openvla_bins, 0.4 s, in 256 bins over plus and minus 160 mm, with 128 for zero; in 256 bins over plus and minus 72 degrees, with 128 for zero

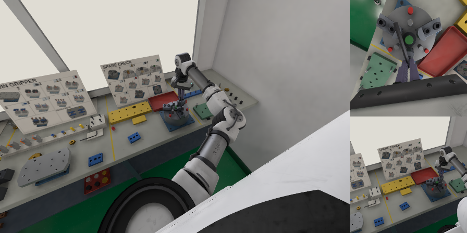R 37 -126 740, 0 66 75, -95 -24 21, 7. Base. Head -26 49. Camera 1475, 0 -66 -75

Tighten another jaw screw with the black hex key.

128 130 129 128 128 128 0 128 128 128 128 128
